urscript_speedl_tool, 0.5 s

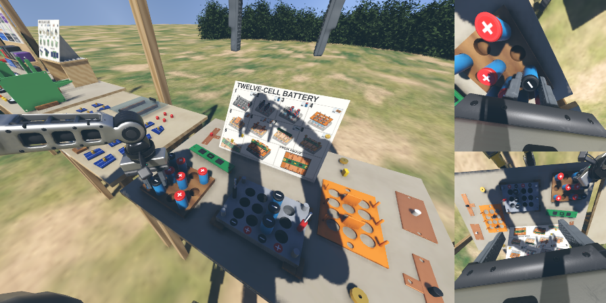R 70 25 272, 0 100 0, -93 0 36, 110. L -226 395 304, 0 100 0, -97 0 -25, 33. Base. Head 12 41. Camera 460, 0 65 76, 100 0 0

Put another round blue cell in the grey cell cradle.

speedl(in_tool([0.000, 0.000, 0.000, 0.00, 0.00, 0.00]), a=5) # right
rq_move(0) # right
speedl(in_tool([0.001, -0.001, -0.038, 0.00, 0.00, 0.00]), a=5) # left
rq_move(207) # left
set_base([0.000, 0.000, 0.000])
set_head([0.00, 0.00])
